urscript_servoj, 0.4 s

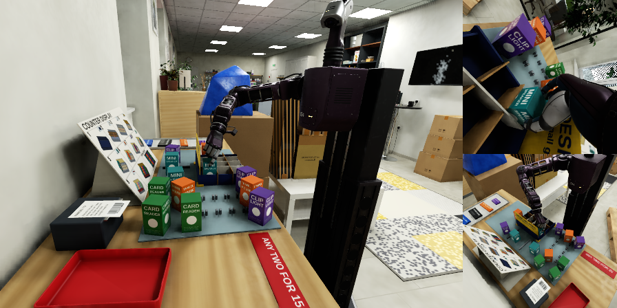R joints 77 44 -97 110 66 -36 -23, 488 -34 97, 41 -1 -91, 2 100 0, 36, tips 14 5 105, 13 71 105, 5 38 53, -9 36 47, -18 35 42. Torso joints 752. Base. Camera 583 772 386, -21 -93 -30, -98 21 4
servoj([1.3436, 0.7593, -1.6934, 1.9212, 1.1464, -0.6327, -0.3987])
rq_move(140)
set_thumb([0.014, 0.005, 0.105])
set_index([0.013, 0.071, 0.105])
set_middle([0.005, 0.038, 0.053])
set_ring([-0.009, 0.036, 0.047])
set_little([-0.018, 0.035, 0.042])
set_torso([0.752])
set_base([0.000, 0.000, 0.0000])

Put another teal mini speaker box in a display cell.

servoj([1.3727, 0.7257, -1.6200, 1.9386, 1.1342, -0.7126, -0.1919])
rq_move(133)
set_thumb([0.013, 0.004, 0.105])
set_index([0.013, 0.074, 0.105])
set_middle([0.005, 0.036, 0.059])
set_ring([-0.009, 0.035, 0.052])
set_little([-0.018, 0.034, 0.047])
set_base([0.000, 0.000, -0.0001])
